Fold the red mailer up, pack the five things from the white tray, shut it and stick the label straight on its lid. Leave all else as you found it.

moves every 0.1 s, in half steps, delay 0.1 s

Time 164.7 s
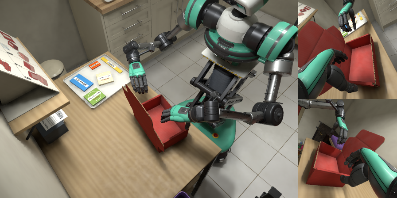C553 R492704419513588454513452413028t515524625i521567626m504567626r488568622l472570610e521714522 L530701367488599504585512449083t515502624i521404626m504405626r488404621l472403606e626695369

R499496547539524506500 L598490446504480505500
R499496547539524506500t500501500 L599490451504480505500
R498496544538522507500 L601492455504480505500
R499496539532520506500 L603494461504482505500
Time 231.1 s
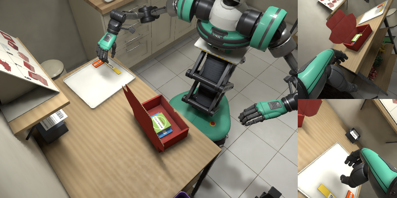C553 R445701471492600497442493419036t515522624i521572625m504573625r488573622l473575609e498693558 L604698367474597499597526503083t515502624i521404626m504405626r488404621l472403606e684700420

R483530562501518493500e529524522
R485528561501516493500
R487526558502514494500
R490522552504512495500
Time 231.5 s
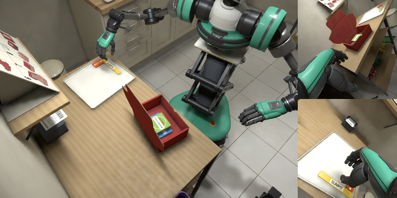C553 R441707484497600498432497427036t515522624i521572625m504573625r488573622l473575609e505698562 L604698367474597499597526503083t515502624i521404626m504405626r488404621l472403606e684700420

R493516542504510495500
R495512533503508497500
R496508523501506498500e509498511
R497504513501504498500
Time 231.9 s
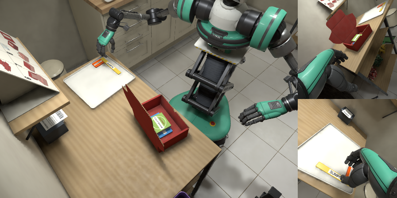C553 R440710492500600499428499431036t515522624i521572625m504573625r488573622l473575609e507700564 L604698367474597499597526503083t515502624i521404626m504405626r488404621l472403606e684700420

hold
hold
hold
R500500500e501506496
R502500501e505530473
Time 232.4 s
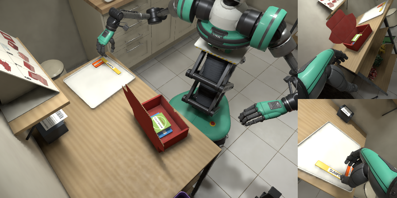C553 R440710493500600500427500432036t515522624i521572625m504573625r488573622l473575609e508699565 L604698367474597499597526503083t515502624i521404626m504405626r488404621l472403606e684700420

Re512550447
R501500498e513554432
Re513548427
R502502501e513542424
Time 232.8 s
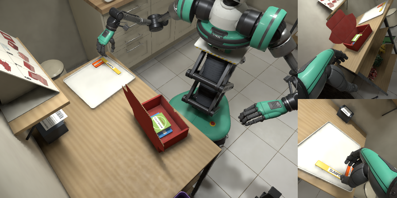C553 R440710493500600499427499432036t515522624i521572625m504573625r488573622l473575609e510708555 L604698367474597499597526503083t515502624i521404626m504405626r488404621l472403606e684700420

R502502501e514536422
Re512526425
R501500498e506514453
R501500498501500498500e502502483
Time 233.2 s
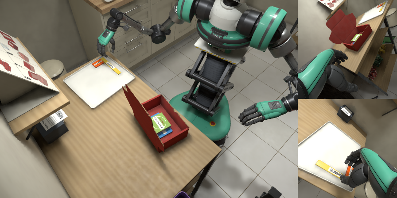C553 R440710493500600499427499432036t515522624i521572625m504573625r488573622l473575609e513716539 L604698367474597499597526503083t515502624i521404626m504405626r488404621l472403606e684700420

hold
hold
hold
R500534500
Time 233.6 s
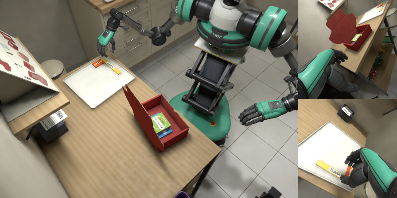C553 R440710493500600500427500432036t515522624i521572625m504573625r488573622l473575609e513716537 L604698367474597499597526503083t515502624i521404626m504405626r488404621l472403606e684700420

R499566502
R500572503
R500556503500498503500
R500532500
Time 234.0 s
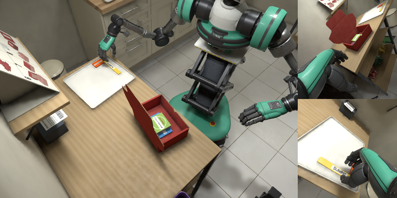C553 R440721493500600500427500432036t515522624i521572625m504573625r488573622l473575609e519720538 L604698367474597499597526503083t515502624i521404626m504405626r488404621l472403606e684700420

R500510500500500500500
hold
hold
R500520494
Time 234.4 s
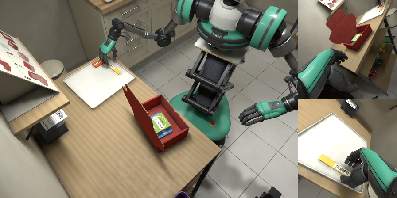C553 R440725493500600500427500431036t515522624i521572625m504573625r488573622l473575609e521721539 L604698367474597499597526503083t515502624i521404626m504405626r488404621l472403606e684700420

R501542490
R501544493
R500530497
R500516500
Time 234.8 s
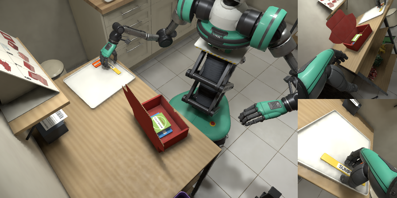C553 R440732491500600500427500431036t515522624i521572625m504573625r488573622l473575609e524722538 L604698367474597499597526503083t515502624i521404626m504405626r488404621l472403606e684700420

hold
hold
hold
Rt500505500i500496500m500495500r500494500l500494500
Rt500510500i500491500m500490500l500490500
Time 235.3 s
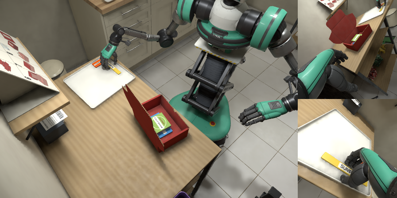C553 R440734491499600500427499431035t515522624i521572625m504572625r488573622l473575609e525723539 L604698367474597499597526503083t515502624i521404626m504405626r488404621l472403606e684700420

R502502501t500503500i500499500m500499500l500495500
Rt501506499i500496500m500499500r500495500l500496500
Rt501506498i500496499m500499499l500497500
hold
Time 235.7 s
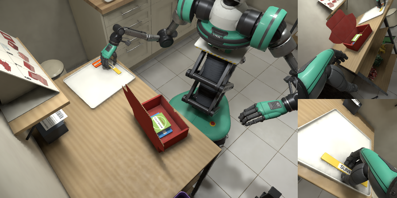C553 R440734491499600500427499431025t515528624i521568625m504568625r488566622l473568609e525723539 L604698367474597499597526503083t515502624i521404626m504405626r488404621l472403606e684700420

R511502491t500504499r500497500l500498500
R528502471m500499500r500498499
R541502459r500498499
R546502453i500498500
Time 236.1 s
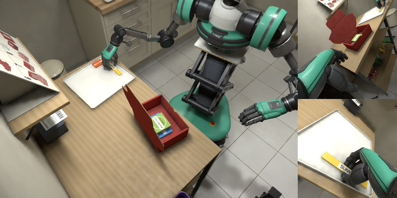C553 R444734487499600500427499432021t516530623i521566625m504566625r488563622l473564609e528724537 L604698367474597499597526503083t515502624i521404626m504405626r488404621l472403606e684700420

R532502448r500499500
R507502446
R494502455
R496502478e493500481
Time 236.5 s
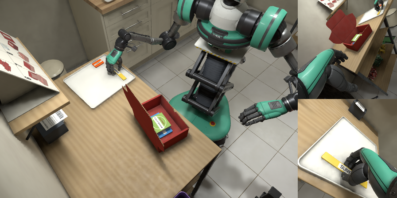C553 R448734478499600500427499432021t516530623i521566625m504566625r488563622l473564609e528724534 L604698367474597499597526503083t515502624i521404626m504405626r488404621l472403606e684700420

hold
R500502500
hold
Rt500503500i500499500
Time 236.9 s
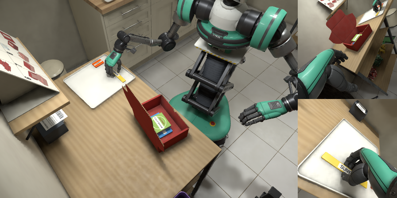C553 R448733475500600500427499431021t516530623i521565625m504566625r488563622l473564609e527724532 L604698367474597499597526503083t515502624i521404626m504405626r488404621l472403606e684700420

R500500500t500501500i499500500r500499500
R500488500t500499500i500501500m500501500r500501500l500501500
R500470500t500498500i500502500m500502500r500502500l500502500
R487456510t500497500i500503500m500503500r500503500l500503500
R461452530500502500500t500491500i500508500m500508500r500512500l500511500
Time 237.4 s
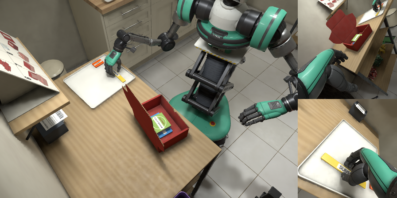C553 R447729475500600500427500431024t515528624i521567625m504567625r488564622l473566609e524723531 L604698367474597499597526503083t515502624i521404626m504405626r488404621l472403606e684700420

R437462551t500486500i500513500m500513500r500513500l500513500
R422480562t500482500i500516500m500516500r500517500l500520500
R416492567t500481500i500517500m500517500r500514500l500515499
R414496569t500482500i500516500m500517500r500516500l500513497
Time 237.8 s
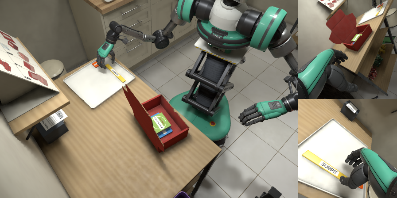C553 R433723486500600500427500432056t515512624i521583625m504583625r488581622l473586610e513717534 L604698367474597499597526503083t515502624i521404626m504405626r488404621l472403606e684700420

R432498557i500511500r500514500l500509496
R459498536t500494500
R481498516l499506498
Rl499505498
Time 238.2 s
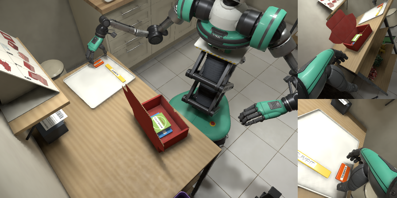C553 R420723497500600500427500432085t515497624i521597625m504597625r488597622l473594607e507712536 L604698367474597499597526503083t515502624i521404626m504405626r488404621l472403606e684700420

hold
hold
hold
R497528503t500501500i500499500m500499500r500499500l500499500
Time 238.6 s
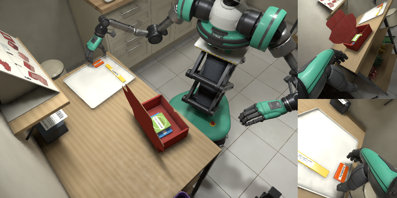C553 R420723497500600500427500432085t515497624i521597625m504597625r488597622l473598606e507712536 L604698367474597499597526503083t515502624i521404626m504405626r488404621l472403606e684700420

R495552506
R498552506500498500500
R500536503l500498501
R500520500
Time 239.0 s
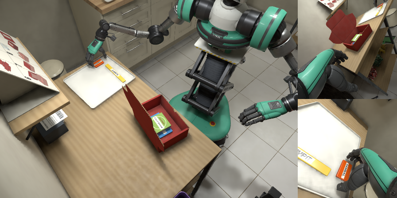C553 R420731498500600500427500432084t515498624i521596625m504596625r488597622l473597606e510714537 L604698367474597499597526503083t515502624i521404626m504405626r488404621l472403606e684700420

R500510500
Rl500501500
hold
Rm500500501l500502499
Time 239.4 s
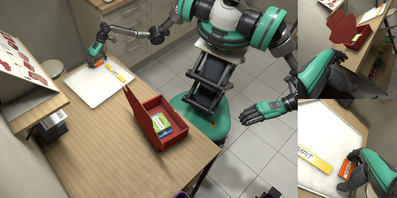C553 R420734498499600500427500431084t515498624i521596625m504596625r488597622l473596607e511715537 L604698367474597499597526503083t515502624i521404626m504405626r488404621l472403606e684700420

hold
Rt500504500i500498500m500496501r500499500l500498501
Rt500510500i500492500m500491500r500493500l499494502
Rt500513500i500488500m500488500r500489500l499489502
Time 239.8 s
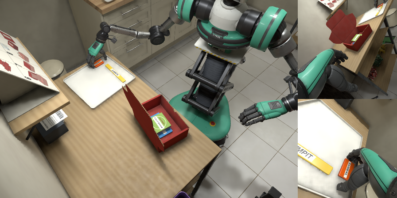C553 R420734498499600500427499431080t515500624i521594625m504595625r488596622l473594607e511715537 L604698367474597499597526503083t515502624i521404626m504405626r488404621l472403606e684700420

Rt500511500i500489500m500488500r500489500l500492501
Rt500505500i500496500m500495500r500491500l500495500
Rt500501500i501500500m500500501r500495500
Rt500507500i500498500m500499500r500501499
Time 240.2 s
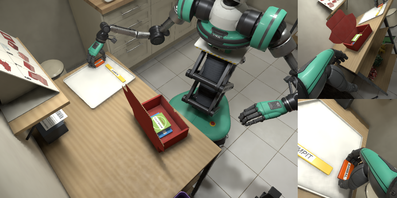C553 R419734498499600500427499431063t516508624i521585625m504586625r488585622l473584609e511715537 L604698367474597499597526503083t515502624i521404626m504405626r488404621l472403606e684700420

Rt500513500i500495500m500498500r500500499
Rt500516499i500492500m500496500r500498500
Rt500514499
Rt500514499i500491500m500495500l500499500
R500504500
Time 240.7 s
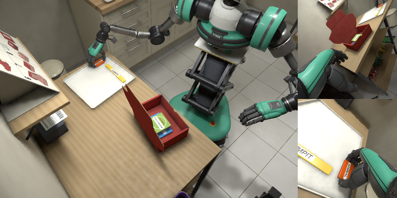C553 R419734498499600500427499431061t516510625i521585626m504586625r487585622l473582609e511715537 L604698367474597499597526503083t515502624i521404626m504405626r488404621l472403606e684700420

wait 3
R500496500e499500492
R500482500
R500446500
R500420500
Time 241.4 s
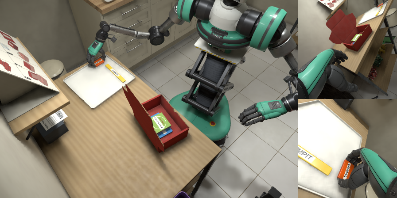C553 R419729498500600500427500431061t516510625i521585626m504585625r487585622l473582609e509714536 L604698367475597499597526503083t515502624i521404626m504405626r488404621l472403606e684700420

R500440500
R501478498
hold
R500500500
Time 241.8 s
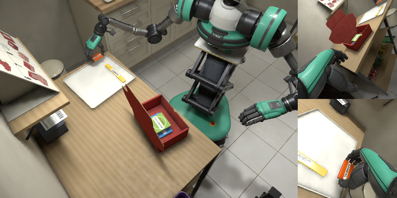C553 R420721498500600500427500432061t516510625i521585626m504585625r487585622l473582609e506712536 L604698367474597499597526503083t515502624i521404626m504405626r488404621l472403606e684700420

R505498497500498500500
R533492468500486500500
R560486436500472500500
R574482424500468500500
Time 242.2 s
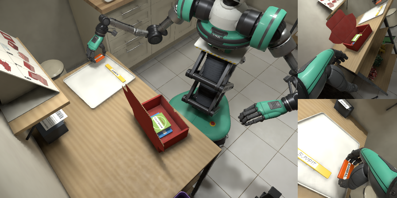C553 R424720493500600500432500426061t516510625i521585626m504585625r487585622l473582609e507712535 L604698367474597499597526503083t515502624i521404626m504405626r488404621l472403606e684700420

R578482422498466499500
R578482422498466499500
R576482421500466497500
R575480422501466498500e505504467
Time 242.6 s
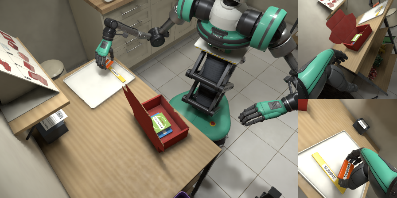C553 R443716474500600500456500410061t516510625i521585626m504585625r487585622l473582609e510715531 L604698367474597499597526503083t515502624i521404626m504405626r488404621l472403606e684700420

R575480422500466500500
R576482421498466499500
R576482421498466499500
R577480423498466499500e489490480
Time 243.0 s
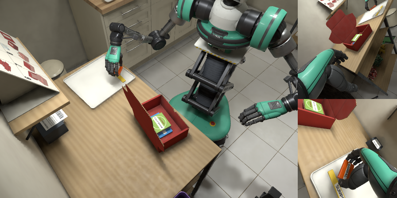C553 R460712456499600500480500402061t516510625i521585626m504585625r487585622l473582609e511715523 L604698367475597499597525503083t515502624i521404626m504405626r488404621l472403606e684700420

R575480422498466499500e482484482
R574482421498466499500e476478479
R573486418498466499500e482480466
R568490416500466497500
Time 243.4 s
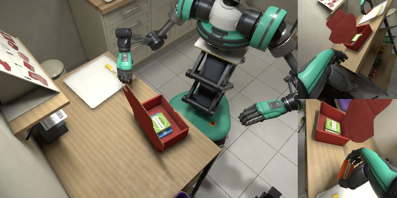C553 R476708439499600500507501400061t516510625i521585626m504585625r487585622l473582609e506711518 L604698367475597499597526503083t515502624i521404626m504405626r488404621l472403606e684700420

R564494410500468497500
R561496408498468499500
R560498406497466500500
R560498406497466500500
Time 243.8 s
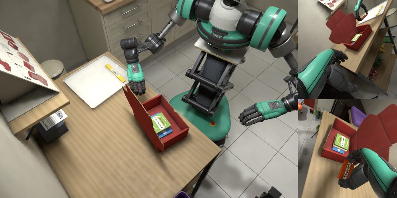C553 R488707421500600501528501404061t516510625i521585626m504585625r487585622l473582609e506708507 L604698367475597499597526503083t515502624i521404626m504405626r488404621l472403606e684700420

R560500406498468499500
R560498406498474499500e505458436
R560498406497482500500e493448449
R556508408497492500500e491448458
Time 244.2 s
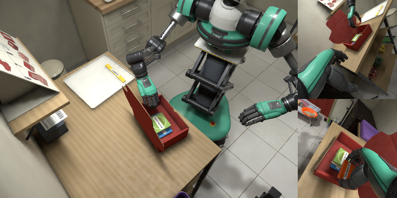C553 R502707401500600501549501413061t516510625i521585626m504585625r487585622l473582609e508700491 L604698367475597499597525503083t515502624i521404626m504405626r488404621l472403606e684700420

R551524417e499458462
R533558444e509490481
R516584472
R505574491
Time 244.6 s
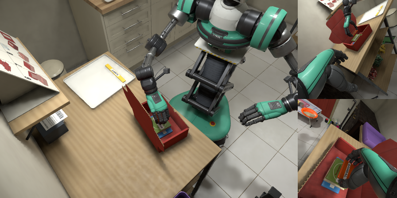C553 R511718385499600501551501414061t516510625i521585626m504585625r487585622l473582609e508693483 L604698367474597499597526503083t515502624i521404626m504405626r488404621l472403606e684700420

R500546500
R499522502
R499512502
hold
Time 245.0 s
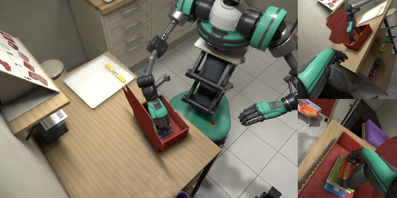C553 R511724385500600500551500414061t516510625i521585626m504585625r487585622l473582609e509695484 L604698367474597499597526503083t515502624i521404626m504405626r488404621l472403606e684700420

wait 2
Rt499507500i500496500m500498500r500499500
Rt499500500i500500501m499500500r500500501
Rt500499500i500501500m500501500r500501500l500501500
Rt500499500i500502500m500502500r500502500l500502500
Rt500499500i500503500m500503500r500503499l500503500
Rt500498500i500504500m500504500r500503500l500503500
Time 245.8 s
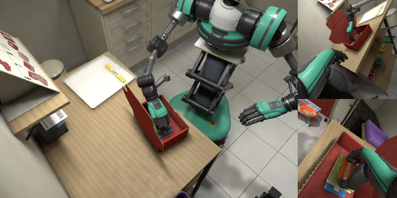C553 R511724385500600499551499414064t516507625i521586626m503586625r487587622l473584609e509696485 L604698367474597499597526503083t515502624i521404626m504405626r488404621l472403606e684700420

Rt500492500i500509500m500509501r500507500l500511498
Ri500511499m501510500
Ri500509499m501509500
Ri500500499m501507500
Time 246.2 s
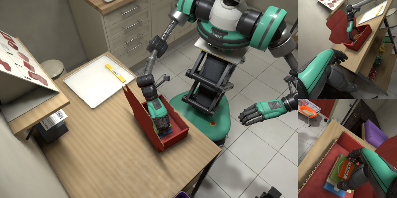C553 R511724385500600499551499414080t516500625i521596625m504593625r487594622l473595607e509696485 L604698367474597499597526503083t515502624i521404626m504405626r488404621l472403606e684700420

Rt499500500i500497500m500505500
hold
R500478500m500502501
R499434502m500500501
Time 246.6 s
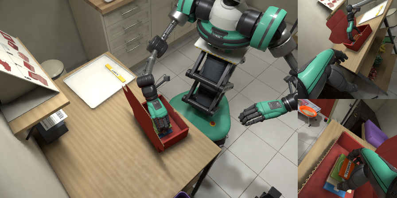C553 R511724385500600499551500414082t515500625i521594625m504598625r487594622l473595607e509696485 L604698367474597499597526503083t515502624i521404626m504405626r488404621l472403606e684700420

R486410519502504501500m500496501
R468426552502512501500m500495500
R452456577500522500500
R441484589501534498500
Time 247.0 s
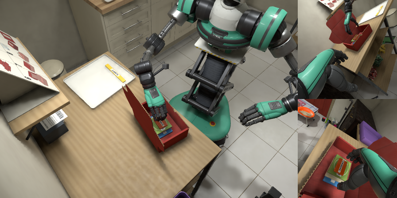C553 R505708395499600499543500410080t515500625i521594625m504595625r487594622l473595607e503694491 L604698367474597499597526503083t515502624i521404626m504405626r488404621l472403606e684700420

R439498592501540498500
R440502594500542500500
R440502594502542501500
R439502595503542500500
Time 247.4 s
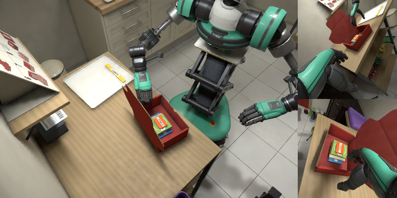C553 R494708413499600499517499401080t515500625i521594625m504594625r487594622l473595607e499699506 L604698367474597499597526503083t515502624i521404626m504405626r488404621l472403606e684700420

R439502595501542498500
R439504595503542500500
R437506594503542500500
R437512591502542501500
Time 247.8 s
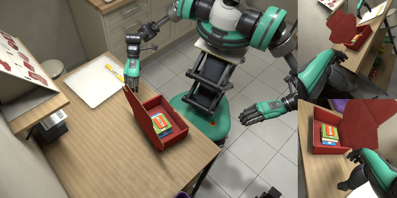C553 R481708433500600500485500401080t515500625i521594625m504594625r487594622l473595607e496702527 L604698367474597499597526503083t515502624i521404626m504405626r488404621l472403606e684700420

R434520589502542501500
R433524587502540501500
R434526586500540500500
R434526586501542498500
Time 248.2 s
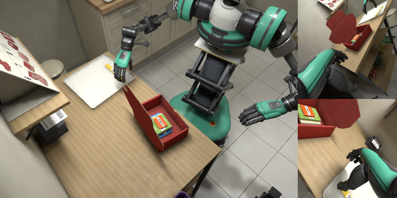C553 R466713452499600499456499410080t515500625i521594625m504594625r487594622l473595607e499701545 L604698367474597499597526503083t515502624i521404626m504405626r488404621l472403606e684700420

R433526584503542500500
R432526584502542501500
R440524575502536501500
R456520557502528501500
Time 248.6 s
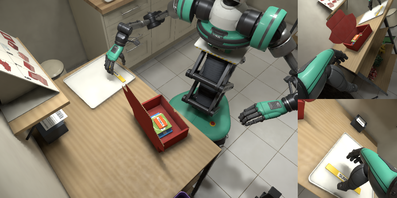C553 R451719472500600499428499430080t515500625i521594625m504594625r487594622l473595607e506702559 L604698367474597499597526503083t515502624i521404626m504405626r488404621l472403606e684700420

R473512535502518501500
hold
R497500503
hold
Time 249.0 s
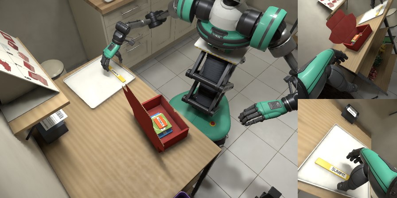C553 R447720477500600500423499436080t515500625i521594625m504594625r487594622l473595607e507703560 L604698367474597499597526503083t515502624i521404626m504405626r488404621l472403606e684700420

hold
Ri499500500m500499500
Rt500497500i498503500m500486497r500493499l500498501
Rt500493500i496507500m500461481r501470491l502480504
Rt500490499i495508499m501455463r502451469l505453493
Rt500492498i496507498m502470458r502457454l506447466
